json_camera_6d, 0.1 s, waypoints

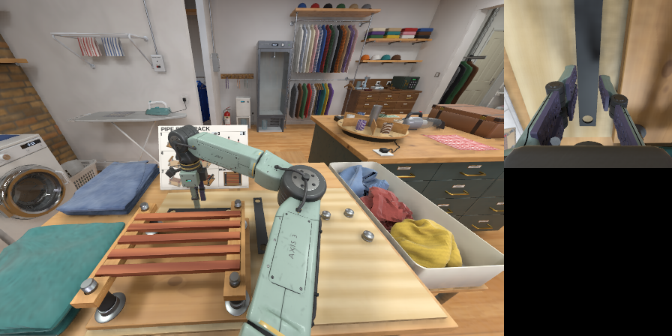R -202 121 633, 0 85 52, 2 52 -85, 28. Base. Camera 511, 0 -85 -52
{"arm": {"position": [-0.202, 0.121, 0.633], "rotation": [1.000, -0.010, 0.019, 0.022, 0.525, -0.851], "gripper": 0.028}, "base": [0.000, 0.000, 0.000]}

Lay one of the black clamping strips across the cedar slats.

{"arm": {"position": [-0.202, 0.121, 0.633], "rotation": [1.000, -0.009, 0.020, 0.022, 0.525, -0.851], "gripper": 0.054}, "base": [0.000, 0.000, 0.000]}
